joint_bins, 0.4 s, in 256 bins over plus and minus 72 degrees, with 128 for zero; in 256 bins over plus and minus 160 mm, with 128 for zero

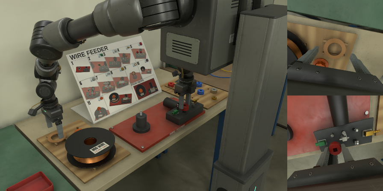R joints 65 19 -120 120 -68 -40 9, 277 -157 97, 0 0 -100, 2 -100 0, 39. L joints 73 26 -127 53 -44 11 -145, 573 373 57, 0 0 -100, 100 -3 0, 102. Torso joints 939. Base. Camera -414 755 731, 65 -61 -46, -69 -73 -1

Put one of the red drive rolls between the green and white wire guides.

128 127 128 127 128 129 128 67 128 128 128 127 128 128 128 236 128 128 128 128
